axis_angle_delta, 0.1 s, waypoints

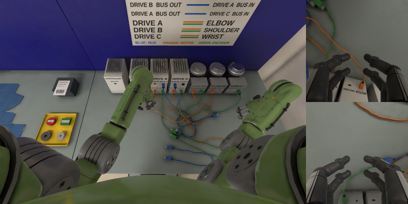R 387 -516 944, 2 1 -100, 1 100 1, 29, tips 19 -22 147, 18 22 147, -18 22 147, -18 -22 146. L 436 46 969, 1 1 -100, -28 96 0, 28, tips 18 22 146, 18 -23 146, -18 -23 146, -18 22 146. Base. Head 0 62. Camera 96 -2 1641, 47 0 -88, 0 -100 0

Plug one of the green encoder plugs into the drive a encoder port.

right position: 0.0 0.0 0.0; rotation: -0.73 0.68 0.08 0.6; index: 0.0 0.0 0.0; middle: 0.0 0.0 0.0; ring: 0.0 0.0 0.0
left position: -6.4 -7.4 1.3; rotation: 0.01 0.00 1.00 20.0; gripper: 2.9; thumb: 0.0 0.0 0.0; index: 0.0 0.0 0.0; middle: 0.0 -0.1 0.0; ring: 0.0 0.0 0.0
base: 0.0 0.0 0.0
